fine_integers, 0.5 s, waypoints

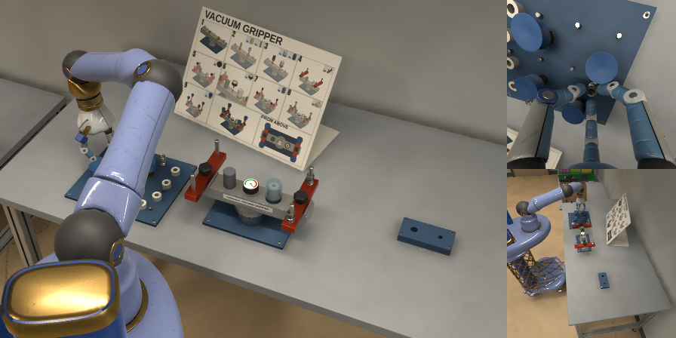R 574 20 46, -13 -12 -98, 72 67 -17, 21, tips 0 -18 147, 16 9 147, -16 9 146. Base. Camera -682 -165 1145, 72 -10 -68, -13 -99 1
57433,2001,4568,-12278,-28059,2456,2138,0,-1848,14679,1650,906,14661,-1633,924,14630,0,0,0

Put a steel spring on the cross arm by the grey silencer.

57276,1847,3577,-12279,-28057,2449,2140,0,-1847,14683,1643,893,14665,-1665,922,14629,0,-3,0
